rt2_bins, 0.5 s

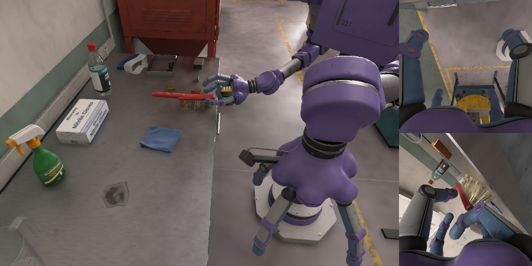R 423 -415 59, 76 -62 -21, 63 78 0, 55, tips 0 -37 179, -26 0 113, 0 37 179, -60 0 179. L 787 199 252, -2 8 -100, -13 -99 -8, 195, tips 0 110 179, 110 0 179, 0 -110 179, -110 0 179. Camera 1112 256 702, -51 -54 -67, -73 68 1

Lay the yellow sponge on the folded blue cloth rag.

0 128 128 125 128 128 128 208 128 137 130 128 128 128 128 122 129 128 128 128 128 128 128 128 128 128 0 128 128 128 128 128 128 128 128 128 128 128 128
